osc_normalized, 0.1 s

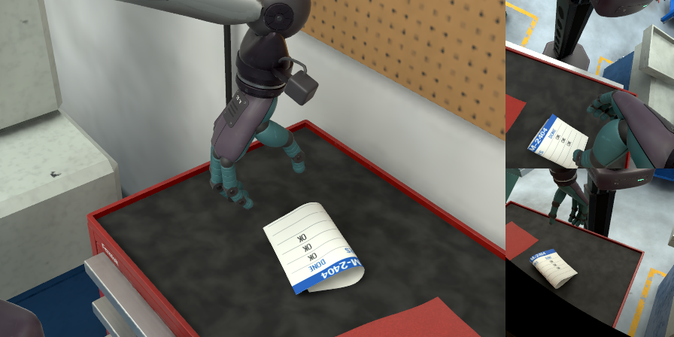R 376 -317 174, 21 -42 -88, -38 80 -47, 66, tips 15 6 124, 21 87 125, 4 87 125, -13 88 122, -27 90 109. Camera -317 -375 720, 79 9 -60, 12 -99 1

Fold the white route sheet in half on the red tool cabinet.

[0.002, -0.002, -0.001, 0.000, 0.000, 0.000, -0.37, 0.000, 0.000, 0.000, 0.000, 0.000, 0.000, 0.000, 0.000, 0.000, 0.000, 0.000, 0.000, 0.000, 0.000, 0.000]
